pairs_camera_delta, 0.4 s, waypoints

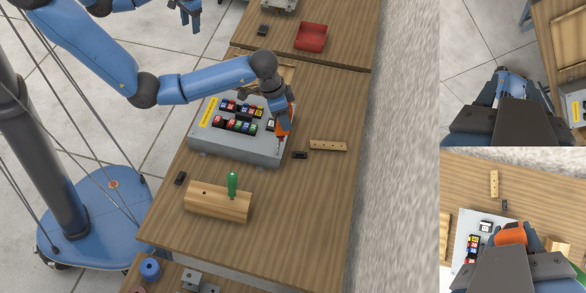R 190 -78 1194, 36 58 73, 8 76 -64, 46. L -112 -466 1586, 0 63 77, 62 60 -49, 60. Base. Camera 1102, 0 -63 -78

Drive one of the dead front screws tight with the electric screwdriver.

R: position x=+0 y=+4 z=+3 rotation rx=+0.3 ry=+0.6 rz=+0.7 grip=-10 | L: position x=+1 y=+1 z=+0 rotation rx=+0.0 ry=-0.1 rz=+0.1 | base forward=+0 left=+0 turn_left=+0.0
